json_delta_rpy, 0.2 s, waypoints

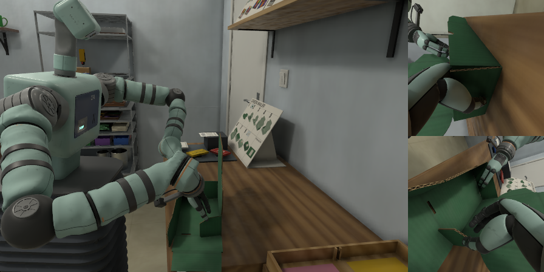R 497 -224 872, 42 1 -91, -3 100 0, 19, tips 13 23 104, 18 54 105, 4 54 105. L 474 -6 823, 65 -1 -76, -8 99 -9, 6, tips 12 -32 103, 18 -49 104, 4 -51 105. Camera 490 -896 1276, 0 96 -27, 100 1 2

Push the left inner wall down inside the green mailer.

{"right": {"position": {"x": -2.0, "y": -0.2, "z": 8.3}, "rotation": {"roll": 0.0, "pitch": 0.8, "yaw": -0.6}, "grip": 0.24, "thumb": {"thumb_x": 0.1, "thumb_y": 0.7, "thumb_z": 0.1}, "index": {"index_x": 0.0, "index_y": 1.6, "index_z": 0.3}, "middle": {"middle_x": 0.0, "middle_y": 1.6, "middle_z": -0.5}}, "left": {"position": {"x": 0.7, "y": 0.3, "z": -6.0}, "rotation": {"roll": 0.2, "pitch": -1.3, "yaw": 0.0}, "grip": 0.00, "thumb": {"thumb_x": 2.1, "thumb_y": -8.5, "thumb_z": -3.1}, "index": {"index_x": -0.3, "index_y": 3.6, "index_z": -1.2}, "middle": {"middle_x": 0.0, "middle_y": 2.4, "middle_z": -0.9}}}
